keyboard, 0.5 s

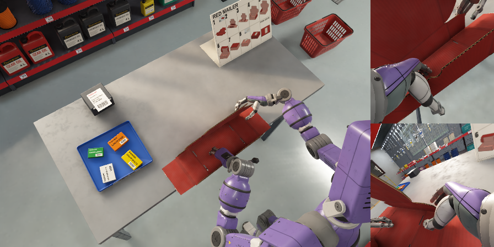R 358 1180 633, -59 46 -66, -71 8 70, 52, tips 15 13 124, 21 80 125, 4 81 125, -12 80 122. L 249 1216 392, 1 100 -3, 54 -3 -84, 96, tips 15 8 124, 21 -106 124, 4 -106 125, -13 -107 122. Base. Camera 1235, 5 90 43, 100 -6 0

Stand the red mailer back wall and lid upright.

L> f2 thumb 1 0 1 middle 0 -2 0
